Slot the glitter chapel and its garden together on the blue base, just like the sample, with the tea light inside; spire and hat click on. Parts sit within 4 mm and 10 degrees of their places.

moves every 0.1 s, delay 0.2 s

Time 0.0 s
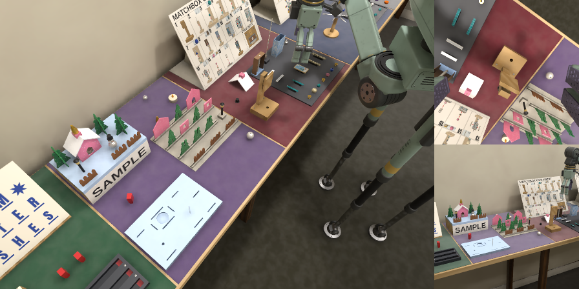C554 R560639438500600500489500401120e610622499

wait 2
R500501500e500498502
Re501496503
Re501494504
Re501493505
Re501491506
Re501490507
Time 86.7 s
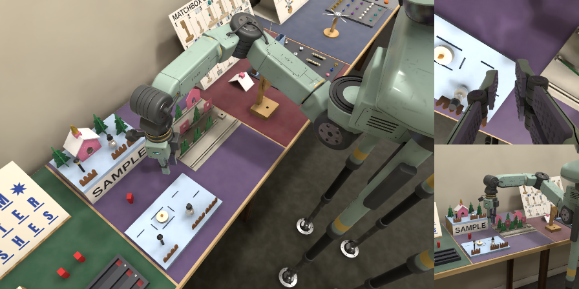C554 R464677361500600500506500600019e517625432

R509491554501469500500e530510527
R508492553501469499500e533496522
R508491553501470499500e534494520
R508492552501470500500e531499518
R507496546500471500500e530495514
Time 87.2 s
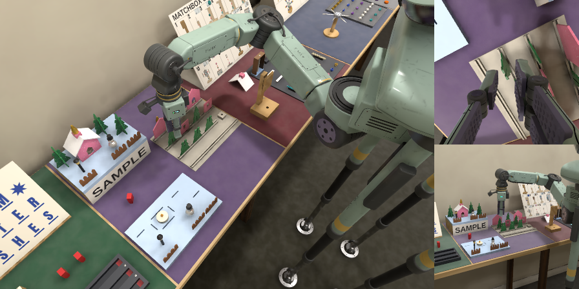C554 R468672390500600500452500588019e533628448

R505504537500477500500e524496510
R504512524501486500500
R502521513501493499500
R501526507
R500526502500499500500
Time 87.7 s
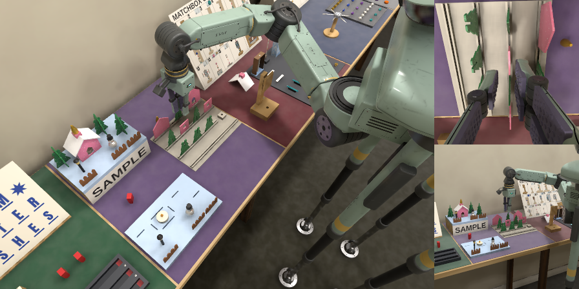C554 R471674409500600500422500563019e547628455

R500523501
R500514500
hold
hold
hold
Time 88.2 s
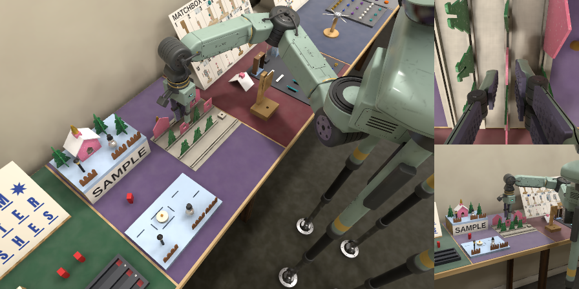C554 R471685410500600500421500562019e548633457

R499510500
R499520500
R499525500
R499523500
R500515500
hold
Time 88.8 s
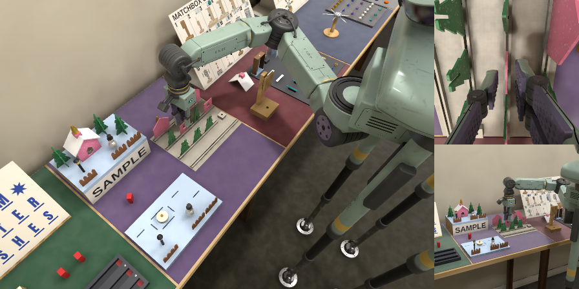C554 R471691410500600500422500562019e548637457

hold
R500500500500500500480
R500500500
hold
hold
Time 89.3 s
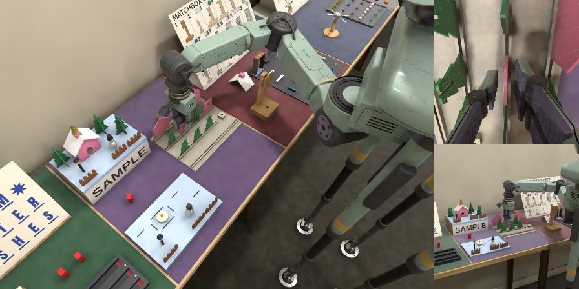C554 R471695410500600500422500562018e548638458

hold
hold
hold
hold
hold
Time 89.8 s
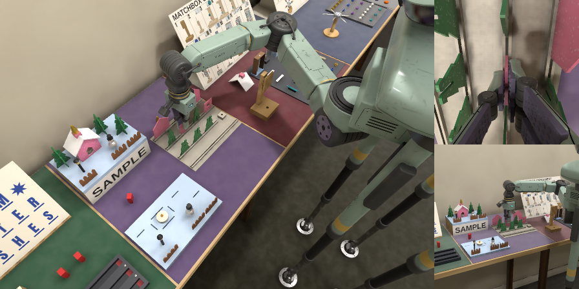C554 R471695410500600500422500562002e548638458

hold
R500488500
R500476500
R500466500
R500464499
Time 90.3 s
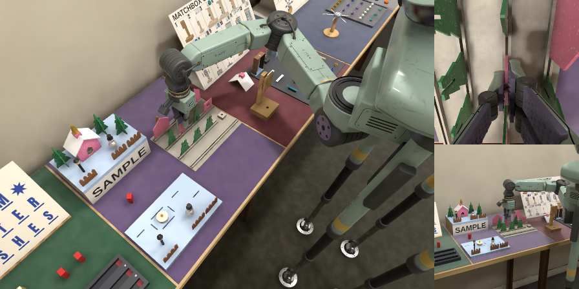C554 R471692410500600500422500562002e548638457

R498464493500499500500
R497470485500495500500
R495480472500486500500
R492492460500477500500
R490500450500472500500
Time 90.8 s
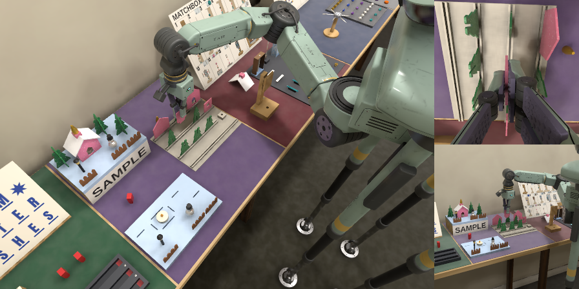C554 R470675406500600500418500558002e546629455

R489503446500471500500
R489504446500471500500
R489505445500471500500
R489505445500472500500
R489505446499472500500
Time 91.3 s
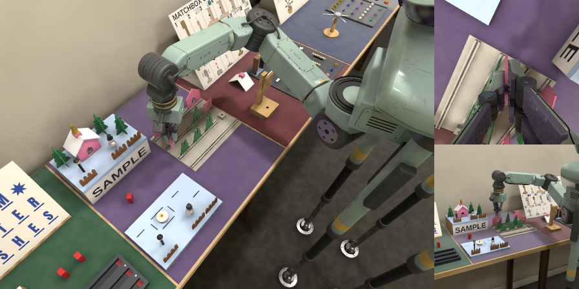C554 R465675379500600500401500510002e529628444

R489505445499471501500
R489505445499471501500
R490504445500471500500
R490505445500471500500
R489506447499472501500
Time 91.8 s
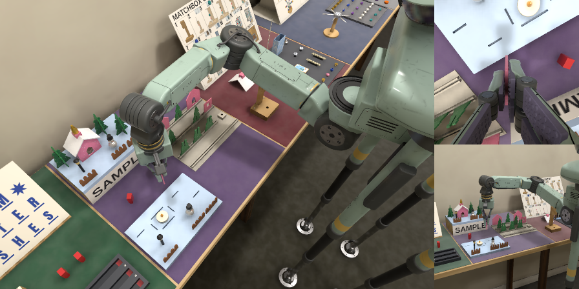C554 R459677350500600500409500459002e510630426

R490508452499474501500
R493514463499480501500
R495521475500487501500
R497524488
R499524495500498500500
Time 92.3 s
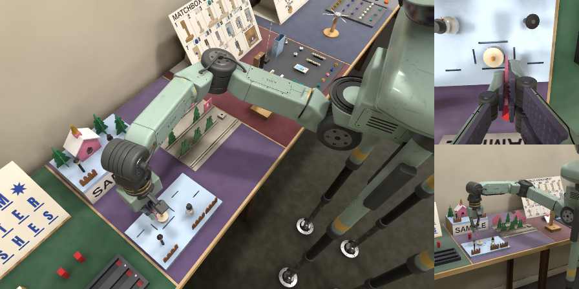C554 R455683326500600500435500424002e498633405

R500515499
hold
hold
hold
hold
hold
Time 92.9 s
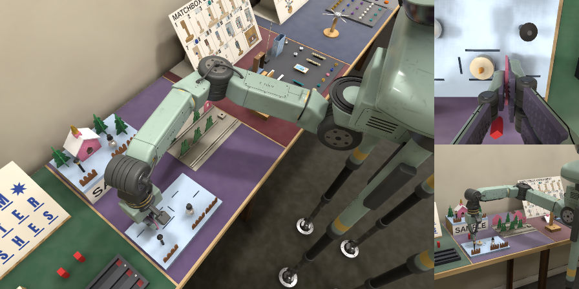C554 R454690324500600500438500422002e496638403

R499501500
R499502500
R499504499
R500505500
R500505500e499506500
R500505500
R500505500
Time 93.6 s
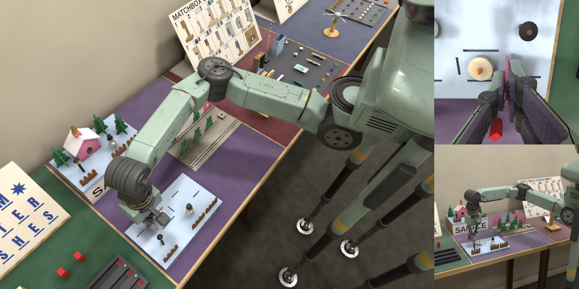C554 R454692324500600501438500422002e496638403

R500505500
R500505500
R500505500
R500504500
hold
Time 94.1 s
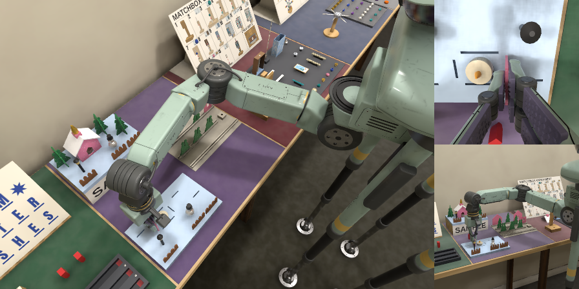C554 R454695324500600500438500422002e496641403

hold
R500501500
R500501500500500500514
R500501500500500500508
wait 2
R500497500
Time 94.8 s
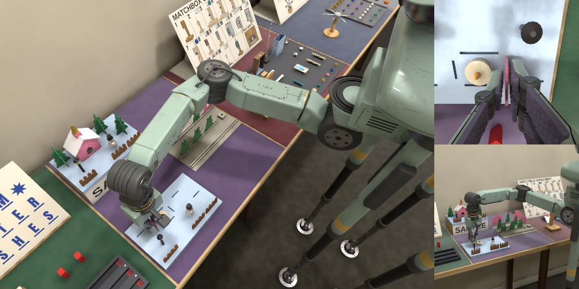C554 R454695324500600500438500422011e496641403

R500487500
R500475500
R502467504
R504466511500502500506
R509473526500510500500
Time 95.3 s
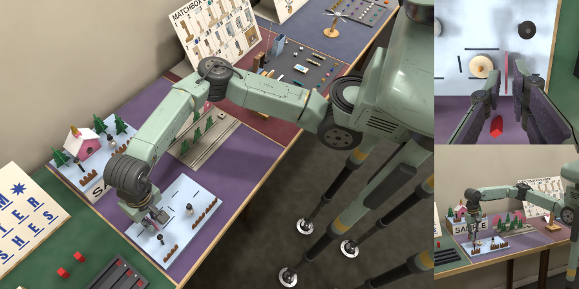C554 R454688324500600500438500422014e496638403

R514483540500518500500
R517491551500522500500
R518495555500523499500
R519498555500523499500
R519498556500523499500
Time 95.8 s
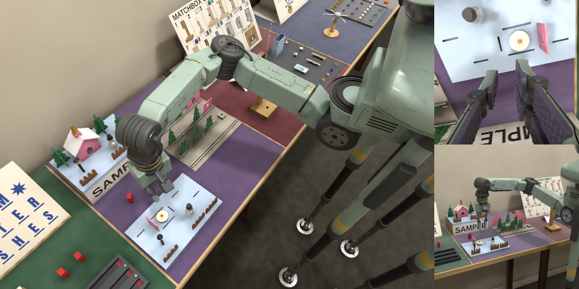C554 R460677343499600500420499440020e504632417

R519498557500523499500
R519498555500523499500e538502538
R519498556501523499500e540504536
R519498555501522499500e543498532
R519498556500523499500e551485529
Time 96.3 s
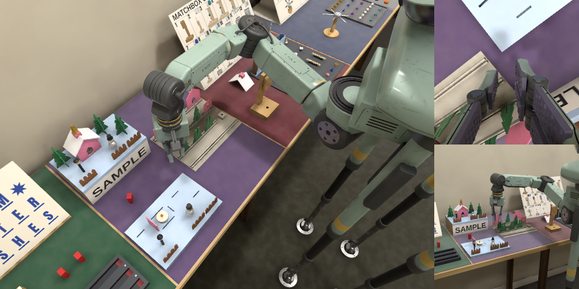C554 R470676372499600499402499478020e523631441

R519498557500523500500e554482525
R519498556500523500500
R519498555500523499500
R519498555500523499500
R519497556501523499500
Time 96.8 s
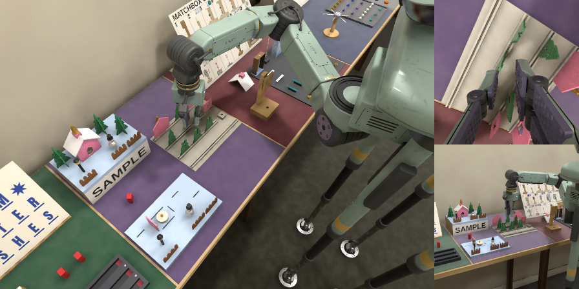C554 R480675401499600499402499520020e549627455

R518498555501522500500
R517501551501521500500
R513510539500516500500
R509518528500512499500
R505524515
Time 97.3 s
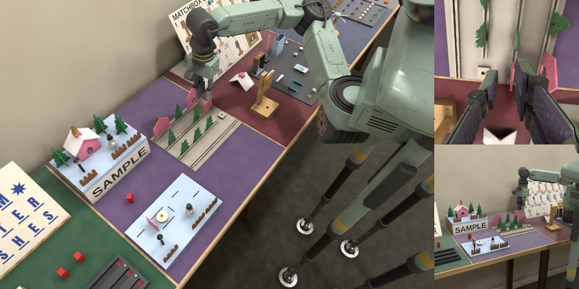C554 R489675429499600500417500556020e571627461

R502524506
R501516501501500500500
hold
hold
hold
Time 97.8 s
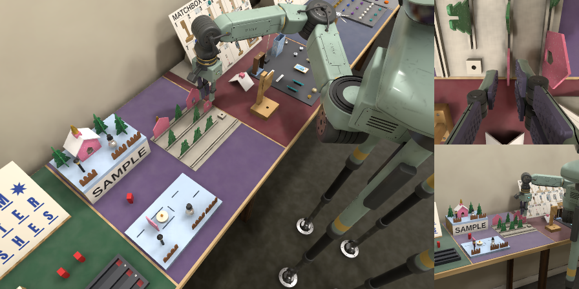C554 R491685435500600500422500562020e576632463

R499510501
R498520502
R498526502
R499523501
R500515500
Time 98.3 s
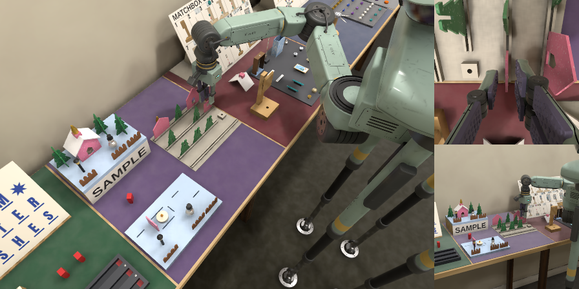C554 R491690435500600500422500562020e576634463

hold
hold
R500499500500500500480
hold
hold
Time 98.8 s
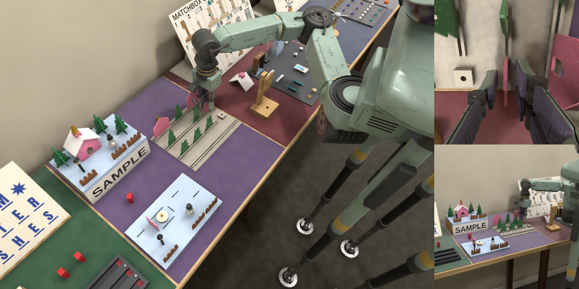C554 R491695435500600500422500562020e576637464

hold
hold
hold
hold
hold
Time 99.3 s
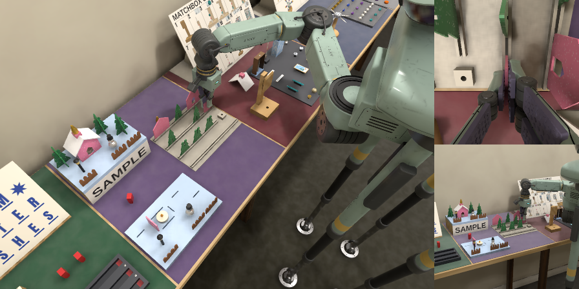C554 R490695435500600500422500562002e576637464

hold
hold
R500488500
R500475500
R500465500
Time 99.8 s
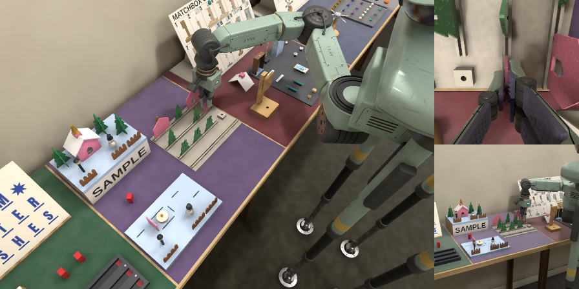C554 R490695435500600500422500562002e576637464

R500463499
R499462497
R498464491500498500500
R494472478500491500500
R490480464500482500500
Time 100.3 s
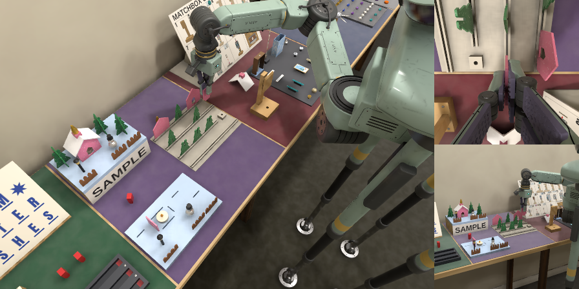C554 R490676434500600500422500562002e576629462

R487489452500477500500
R485495446500475500500
R485498444500474500500
R485499444499474500500
R485501444499475500500
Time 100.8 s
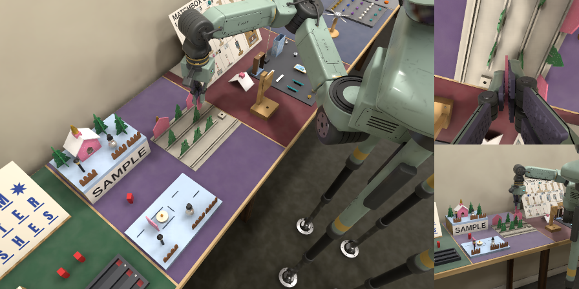C554 R484668412500600501405500531002e563624459

R485503445499475500500
R485505445500475500500
R485507444500474500500
R486509446500475500500
R486511447499475501500
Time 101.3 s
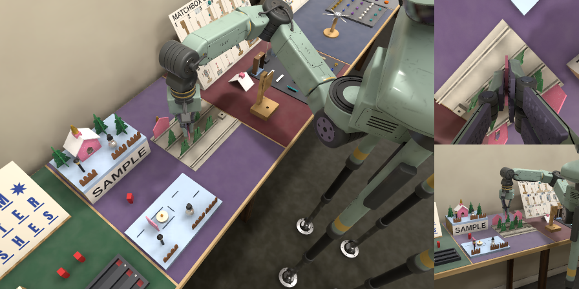C554 R477670383500600501401501484002e539623450

R485513446499475501500
R486515447499476500500
R485516446499475500500
R486517449500476501500
R489520458500479501500
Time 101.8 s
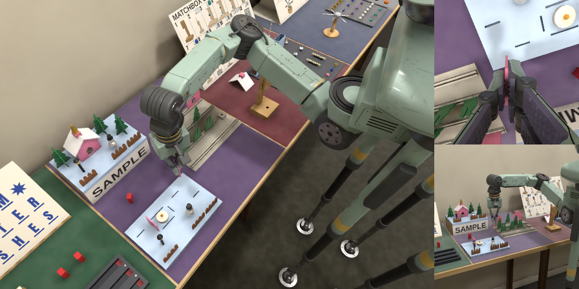C554 R469676354501600500418501442002e517627433

R492524469499484501500
R495526483499492501500
R497524493
R499515498
R500506500500500500500
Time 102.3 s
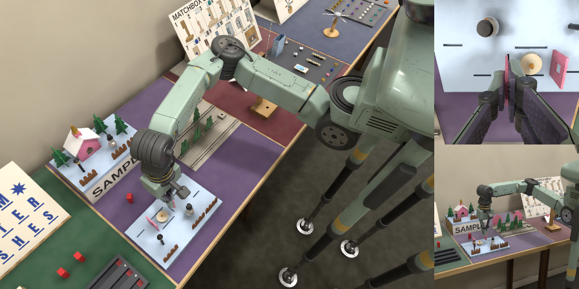C554 R465688337500600500438500422002e504633419

hold
hold
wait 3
R500502500
R500504500
R500505500
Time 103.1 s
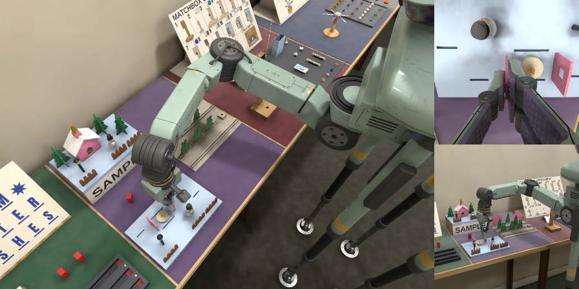C554 R465691337500600500438500422002e504635418

R500505500
R500505500
R500504500
R500505500
R500505500
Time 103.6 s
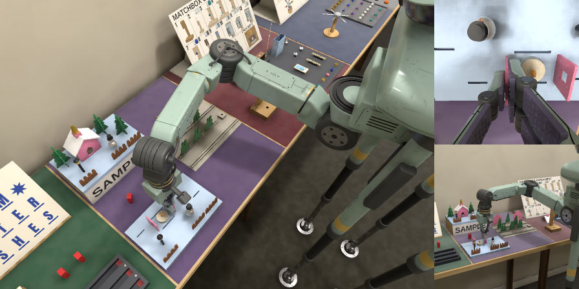C554 R465693337500600500438500422002e504636419

R500505500
R500504500
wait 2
R500501500
R500501500500500500514
R500501500500500500508
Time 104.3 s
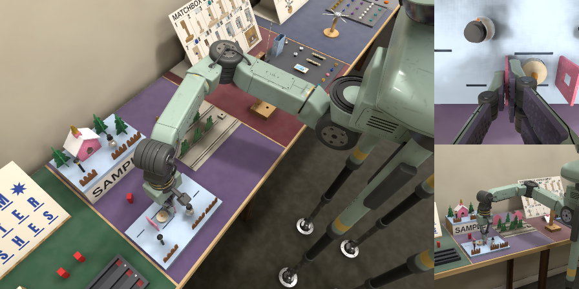C554 R465695337500600500438500422002e504637419

hold
hold
R500497500
R500487500
R500476501
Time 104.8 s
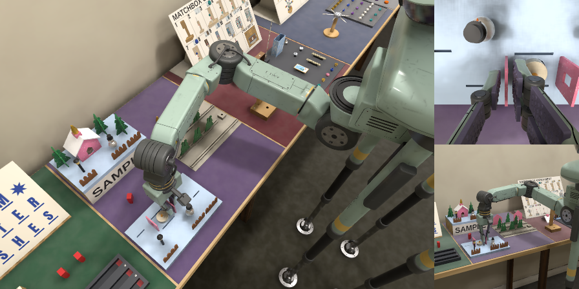C554 R465695337500600500438500422014e504637419

R500467503
R499465507500501500506
R497470516500509500500
R495479525500518500500
R493487537500526499500
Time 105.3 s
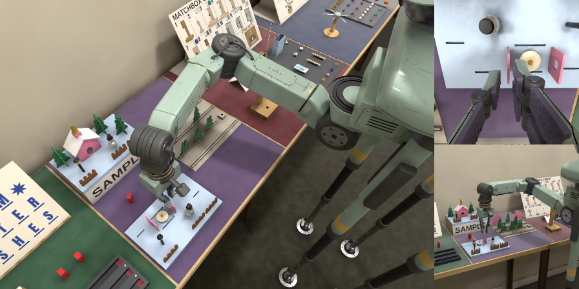C554 R465682339500600500437500422014e505631419

R492493545500530500500
R491497549500531500500
R491497549500531500500e521501525
R491497550500531500500e522499523
R491497549500531500500e522495520
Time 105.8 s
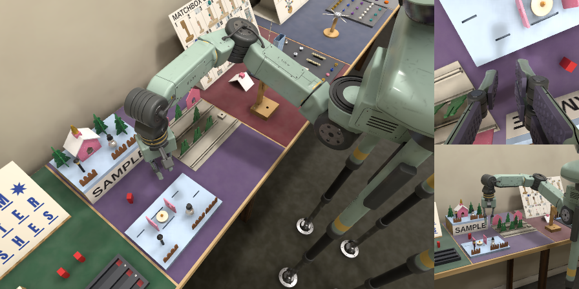C554 R461676358500600500409500458020e514626430

R492497549500531500500e521495518
R491496549500531500500
R491497550501531500500
R491497550501531500500
R492498547500530500500
